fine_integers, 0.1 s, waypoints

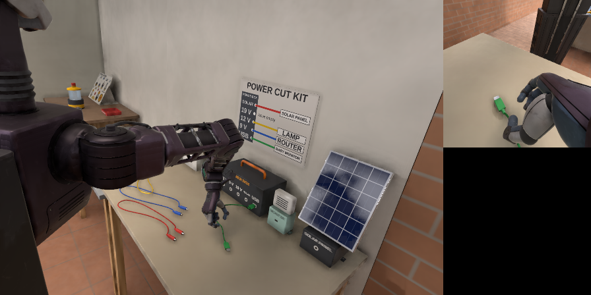R 410 -333 65, -9 -55 -83, -87 45 -21, 14, tips 14 20 90, 14 58 92, 5 36 62, -8 34 55, -18 33 50. Base. Camera -304 -417 639, 92 14 -37, 18 -98 8
40984,-33287,6524,13366,-23469,6413,1424,1389,2044,9033,1424,5847,9163,525,3611,6210,-841,3379,5528,-1815,3289,5021,0,0,0

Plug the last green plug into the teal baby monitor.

39649,-34664,4606,8245,-25373,5051,1659,1393,1923,9035,1425,5966,9161,525,3612,6220,-842,3382,5537,-1781,3293,5058,2,4,1
